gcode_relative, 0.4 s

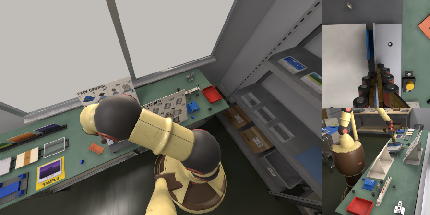R 332 533 119, 20 6 -98, -28 96 0, 2. Base. Camera 39 190 955, 47 -7 -88, -13 -99 1

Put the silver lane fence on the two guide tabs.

G91 G1 X1.2 Y1.5 Z-5.8 A0.0 B0.0 C0.0 S0.0
